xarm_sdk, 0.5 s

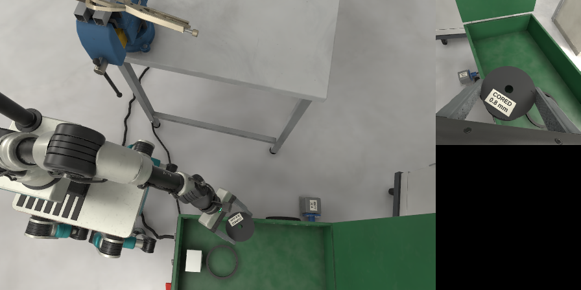R 702 -33 747, 63 -22 -74, -33 -94 0, 99. Camera 637 -85 1790, -7 30 -95, 97 23 0
arm.set_servo_cartesian([701.9, -32.9, 747.3, 179.9, -42.1, -19.5])
arm.set_gripper_position(658)

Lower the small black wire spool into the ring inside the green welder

arm.set_servo_cartesian([674.9, -143.8, 667.3, 179.8, -42.1, -22.4])
arm.set_gripper_position(592)
